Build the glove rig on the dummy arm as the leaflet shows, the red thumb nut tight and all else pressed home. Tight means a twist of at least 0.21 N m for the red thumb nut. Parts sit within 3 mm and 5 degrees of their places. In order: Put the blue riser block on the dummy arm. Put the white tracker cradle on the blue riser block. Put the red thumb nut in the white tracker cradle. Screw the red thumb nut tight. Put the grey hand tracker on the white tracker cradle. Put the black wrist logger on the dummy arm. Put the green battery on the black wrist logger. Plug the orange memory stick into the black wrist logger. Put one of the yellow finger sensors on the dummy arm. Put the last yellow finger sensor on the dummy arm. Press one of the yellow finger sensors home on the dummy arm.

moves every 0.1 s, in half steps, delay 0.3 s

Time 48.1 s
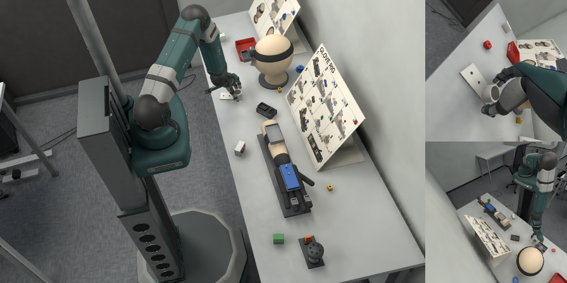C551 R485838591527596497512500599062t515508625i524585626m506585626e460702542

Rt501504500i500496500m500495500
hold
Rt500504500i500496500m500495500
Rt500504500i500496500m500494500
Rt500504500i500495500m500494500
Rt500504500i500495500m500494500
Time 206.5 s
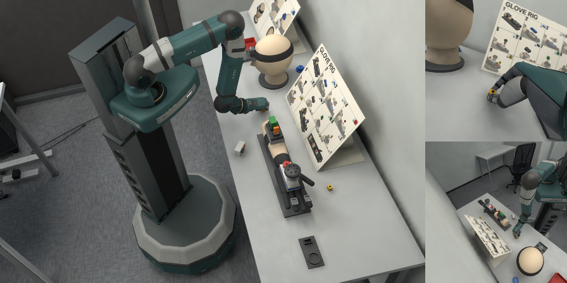C551 R511840564524588541597476495002t516536624i516559625m507545563e488715547

hold
hold
Rt501504498i501494498
Rt500500499i500499500
Rt500498500i500502500
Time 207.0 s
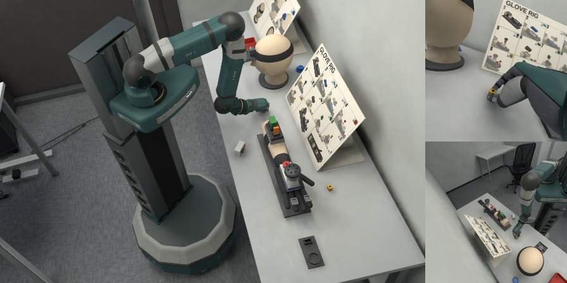C551 R511841564524588541597476495001t516537624i516560625m507545563e488716547

Rt500496500i500504500
Rt500492501i500506500m500500502
Rt499490501i499506500m500497504
Rt498489501i499503500m500498507
Rt498489501m500498508
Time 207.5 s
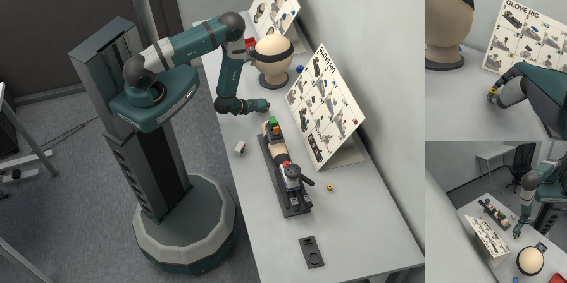C551 R511841564524588541597476495005t517535623i516563625m507545563e488716547

Rt497490501m500500506
Rt497490502m500500502
R500488498m500501502
R501464498498500500500t497490502
R509436486493500498500t498497500
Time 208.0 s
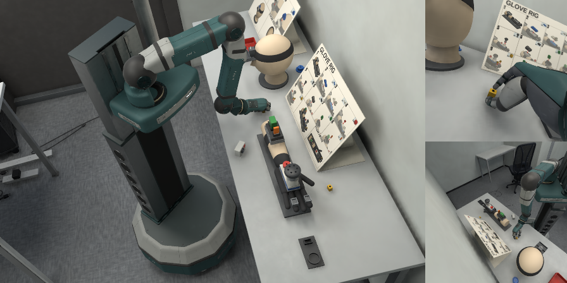C551 R512841564524588541597476495013t517528623i515568625m507542572e488716547

R518412465485498497500t501504500m499501502
R525400451479498497500t501506499
R528394444477498497500
R530394444477498497500
R532394443477498499500
